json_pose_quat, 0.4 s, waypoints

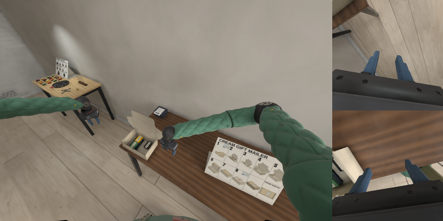R 557 -15 149, 0 1 -100, -59 -81 -1, 80. L 747 574 232, 0 0 -100, -34 94 0, 39. Base. Head 0 41. Camera 149 5 905, 75 0 -67, 0 -100 0
{"right": {"position": [0.557, -0.015, 0.149], "rotation": [0.004, -0.951, 0.308, 0.000], "gripper": 0.080}, "left": {"position": [0.747, 0.574, 0.232], "rotation": [0.001, -0.173, 0.985, 0.001], "gripper": 0.039}, "base": [0.000, 0.000, 0.000], "head": [0.000, 0.721]}

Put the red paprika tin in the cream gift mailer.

{"right": {"position": [0.624, -0.144, 0.165], "rotation": [0.001, -0.929, 0.371, -0.001]}}
